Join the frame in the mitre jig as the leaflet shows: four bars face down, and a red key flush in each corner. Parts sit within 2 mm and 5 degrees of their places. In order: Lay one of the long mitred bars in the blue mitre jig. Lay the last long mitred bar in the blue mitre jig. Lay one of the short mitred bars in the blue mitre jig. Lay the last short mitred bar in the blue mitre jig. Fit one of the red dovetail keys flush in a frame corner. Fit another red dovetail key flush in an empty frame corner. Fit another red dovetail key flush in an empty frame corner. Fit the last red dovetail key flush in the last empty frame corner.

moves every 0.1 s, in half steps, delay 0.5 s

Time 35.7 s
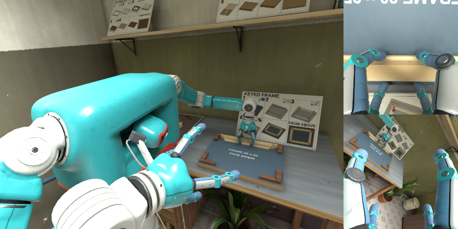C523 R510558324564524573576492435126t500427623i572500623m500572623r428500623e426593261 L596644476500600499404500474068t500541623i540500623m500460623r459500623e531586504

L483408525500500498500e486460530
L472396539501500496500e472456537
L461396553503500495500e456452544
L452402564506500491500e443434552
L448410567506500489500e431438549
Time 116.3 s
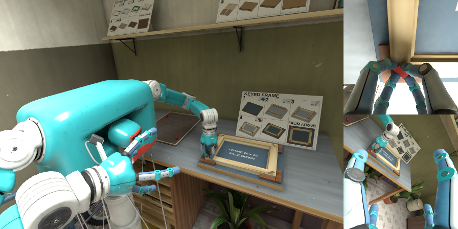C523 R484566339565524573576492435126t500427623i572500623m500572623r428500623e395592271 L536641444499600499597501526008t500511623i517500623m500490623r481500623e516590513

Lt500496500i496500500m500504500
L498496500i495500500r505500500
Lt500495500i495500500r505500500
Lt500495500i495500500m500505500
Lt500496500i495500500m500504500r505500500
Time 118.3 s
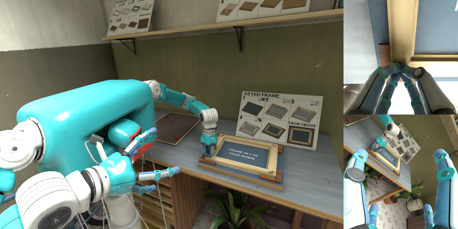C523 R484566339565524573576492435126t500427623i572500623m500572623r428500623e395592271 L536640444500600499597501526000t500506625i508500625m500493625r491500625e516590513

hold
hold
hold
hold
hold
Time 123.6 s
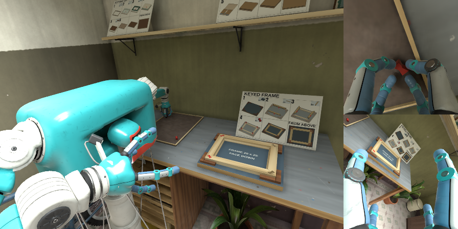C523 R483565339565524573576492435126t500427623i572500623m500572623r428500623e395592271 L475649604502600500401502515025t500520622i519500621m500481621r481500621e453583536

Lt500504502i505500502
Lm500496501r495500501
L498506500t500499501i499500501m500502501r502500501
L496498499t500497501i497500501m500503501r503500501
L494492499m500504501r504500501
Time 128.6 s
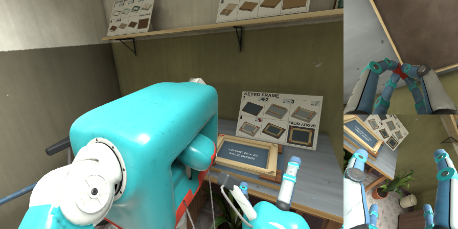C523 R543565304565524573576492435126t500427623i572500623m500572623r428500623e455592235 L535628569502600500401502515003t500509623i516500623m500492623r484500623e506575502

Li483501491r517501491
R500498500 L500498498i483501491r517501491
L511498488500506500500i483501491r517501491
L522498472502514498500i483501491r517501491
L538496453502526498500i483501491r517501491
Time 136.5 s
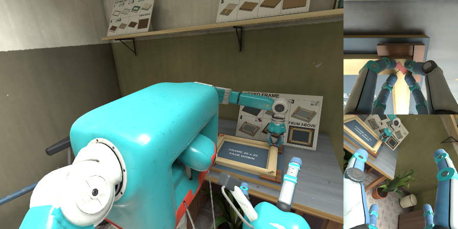C523 R544566303565524573576492435126t500427623i572500623m500572623r428500623e455592235 L626640458499600498597502525020t500517623i518500624m500483623r482500624e564578492

Lt500496500i495500500m500505500r505500500
Lt500496500i494500500m500505500r506500500
Lt500496498i494500497m500506497r507500497
Lt500492495i488500493m500512493r513500493
L500500500t500487493i481500489m500518489r519500488
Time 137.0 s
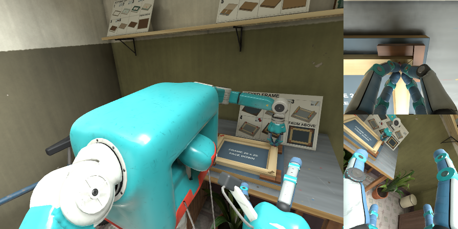C523 R544566303565524573576492435126t500427623i572500623m500572623r428500623e455592235 L626640458499600498597502525003t500508623i510500623m500491623r490500623e564578493

Lt500486492i480500488m500520488r521500487
L498502500
L498502500i481500488m500519488
hold
hold
L498484502t500490493i484500489m500516489r517500489
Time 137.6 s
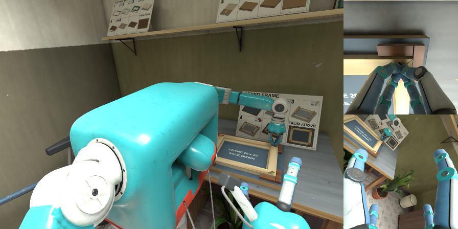C523 R544566303565524573576492435126t500427623i572500623m500572623r428500623e455592235 L626641458499600498597502525000t500505623i507500624m500494624r493500624e564578492

L497464504t500501497i497500495m500502495r503500495
L495442515500494500500t500515500i512500499m500486499r488500499
L485430534500488498500t500516500i517500500m500481500r482500499e477464522
L473428562504478489500t500516501e444466536
L463430582508470479500e416474542
L457434593511462476500i505500500e405488538
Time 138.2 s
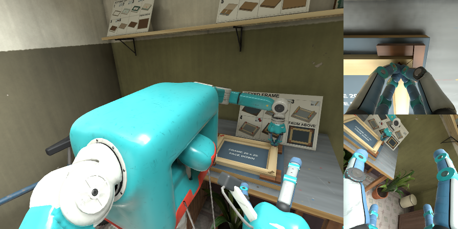C523 R544566304565524573576492435126t500427623i572500623m500572623r428500623e455592235 L626640458499600498597502525000t500505624i507500624m500495624r493500624e564578493

L455438593511458476500
L451446592514454472500
L447454589517450469500
L442462586517448469500
L441472580515448468500
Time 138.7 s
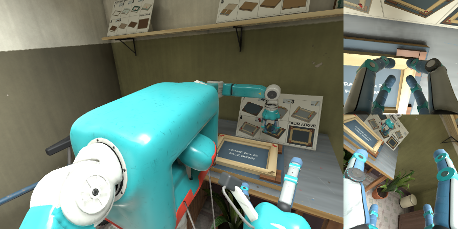C523 R544566304565524573576492435126t500427623i572500623m500572623r428500623e455592235 L622623470507600501592493540033t500523623i523500623m500477623r477500623e553569500

L440482574513448468500
L437490567511448467500e418564471
L432496562508446469500e424574460
L429500559504444470500
L426498554499444473500
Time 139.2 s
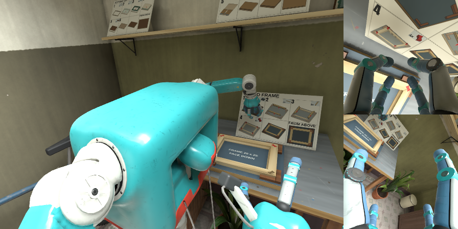C523 R544566304565524573576492435126t500427623i572500623m500572623r428500623e455592235 L608610495528593522561465571036t500524623i525500623m500475623r475500623e526572505

L421498549492442478500
L418500542488442479500
L415500538486442479500
L412498531484444480500e454518466
L409498524479444483500e456502475
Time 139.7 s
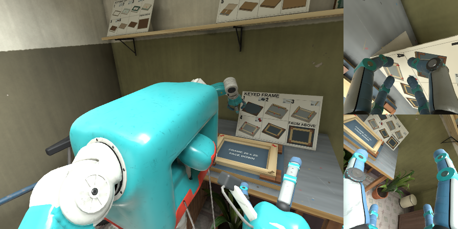C523 R544566304565524573576492435126t500427623i572500623m500572623r428500623e455592236 L589607516536580549502447585036t500524623i525500623m500475623r475500623e501589495

L409500518474444489500e464500478
L407502514471446492500
L407508508467446493500
L406516501464448495500
L403528497464448497500
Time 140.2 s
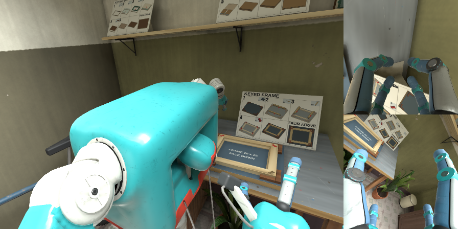C523 R544566304565524573576492435126t500427623i572500623m500572623r428500623e455592235 L568607525524580555453460579036t500524623i525500623m500475623r475500623e490595487

L398540489464448499500e463504462
L397552483465452499500e457506452
L398560479468456498500
L403570476470460496500
L409574475474464497500
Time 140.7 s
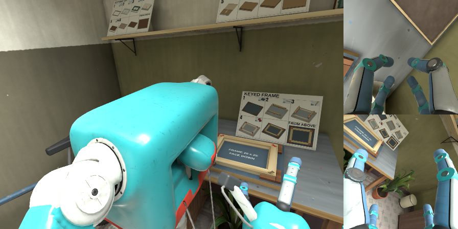C523 R544566304565524573576492435126t500427623i572500623m500572623r428500623e455592235 L542610528507592539416485552036t500524623i525500623m500475623r475500623e482596480

L425572477480472498500
L441566480488480500500
L458552483494486501500
L474536489498490500500
L487518495
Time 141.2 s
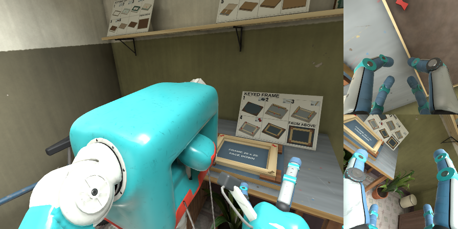C523 R544566304565524573576492435126t500427623i572500623m500572623r428500623e455592235 L515625522500599510401498514036t500524623i525500623m500475623r475500623e472600467

hold
L500498500
hold
Le507508497
Le519520496
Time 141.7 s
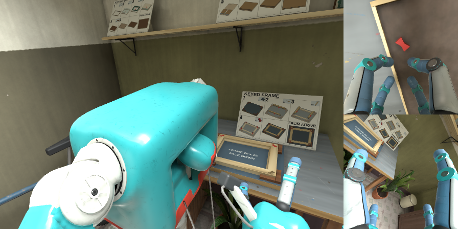C523 R544566304565524573576492435126t500427623i572500623m500572623r428500623e455592235 L500641517501600499400501495036t500524623i525500623m500475623r475500623e468604454

Le529532496
L502496500e538538495
Le540538496
L491502492
L482510480502502500500e486498471
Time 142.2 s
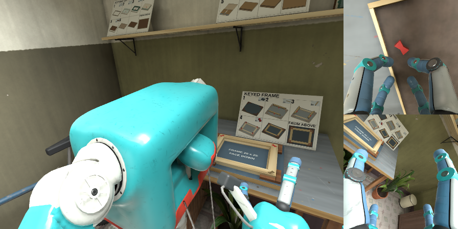C523 R544566304565524573576492435126t500427623i572500623m500572623r428500623e455592235 L500642517501600500400501495036t500524623i525500623m500475623r475500623e469604454

L475516474504504503500e466484465
L478520477502506500500e472488466
L487522485e493502474
L497522495e509512486
L500520500e514516491
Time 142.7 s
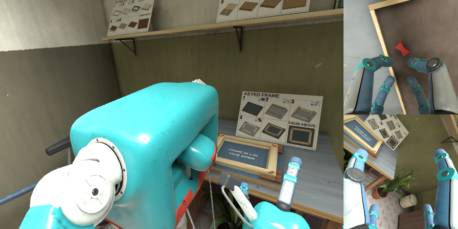C523 R544566304565524573576492435126t500427623i572500623m500572623r428500623e455592235 L498643515500600500400500496036t500524623i525500623m500475623r475500623e475612450

L500516500e516514493
L500514500e516514493
L502510500e513512495
L502510500e511510496
Lt500501500
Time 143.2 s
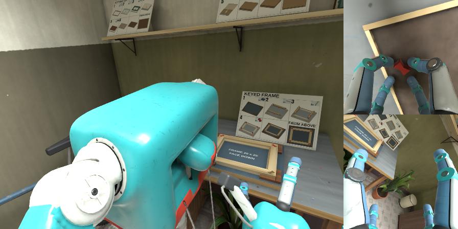C523 R544566304565524573576492435126t500427623i572500623m500572623r428500623e455592235 L495649512500600501400500498036t500524623i525500623m500475623r475500623e473612445

L502510500500500500500m500498501
Li500500501m500497501
Lt500500501m500499501r501500501
L500502498t500496501i496500501m500504501r504500501
L496492497
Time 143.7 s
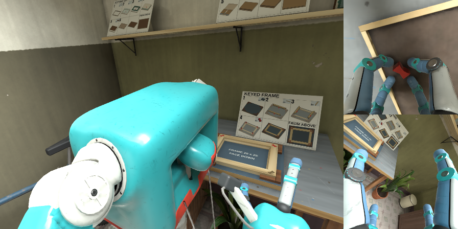C523 R544566303565523573576492435126t500427623i572500623m500572623r428500623e455592236 L495650512500600501400500498034t500524623i525500623m500477623r475500623e476614444

L495490497t500495500i495500500m500505500r506500500
Lt500494500i494500500m500506500r507500500
Lt500494500i494500500m500506500r507500500
Lt500494500i495500500m500506500r506500500
Lt500494499m500506499r505500499
Lt500494499i499500499m500506499r502500498
L500484500t500495500m500506500r501500499e491492506
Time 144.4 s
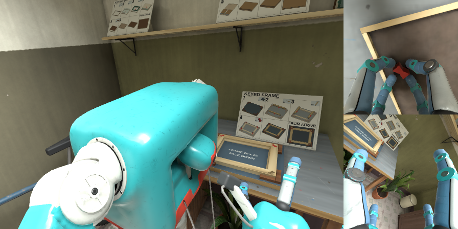C523 R544566304565524573576492435126t500427623i572500623m500572623r428500623e455592236 L494650511500600501400500498026t500520624i521500623m500481624r479500624e476614444

L500468502t500496500m500505500e477480512
L513450505500504500500t500501500m500505500e471468525
L533440509500512500500t500497498i493500498m500506497r507500497e469458541
L564438517506522501500t500492495i487500494m500511492r513500493e479458555
L592442521512532502500t500487493i482500491m500516489r519500490e503474564
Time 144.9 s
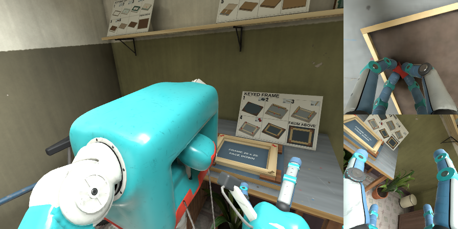C523 R544566304565524573576492435126t500427623i572500623m500572623r428500623e455592235 L494648511500600501400500498008t500510623i518500624m500490623r483500624e475613444

L608446522516542501500
L612450521518546500500r517500491
L613454517520550500500
L613456515522552500500
L610462510524556501500
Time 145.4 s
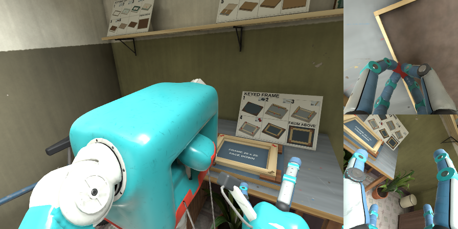C523 R544566304565524573576492435126t500427623i572500623m500572623r428500623e455592235 L504636514499600505401499510004t500510623i517500623m500492623r484500623e469606452

L605468505526558501500
L598474500528558502500
L593478496530556502500
L587484493530556504500
L582488490529558506500
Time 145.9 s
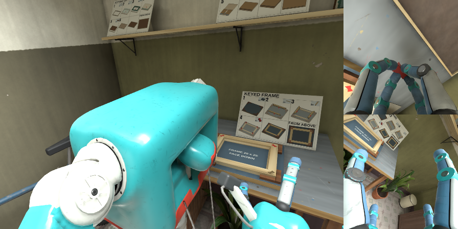C523 R544566304565524573576492435126t500427623i572500623m500572623r428500623e455592235 L534624519504597522415491552004t500509623i516500623m500492623r484500623e478603470

L577492485529556508500
L571494482529556510500e527500516
L568496477528556512500
L566496475528556514500
L563498470527556518500
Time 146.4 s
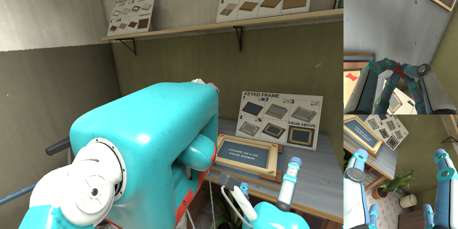C523 R544566304565524573576492435126t500427623i572500623m500572623r428500623e455592235 L560619519517589541453470583003t500509623i516500623m500492623r484500623e486600481

L558498467523556519500
L554496464520556522500
L549496459518556522500
L546496454518556522500
L543496452520558522500
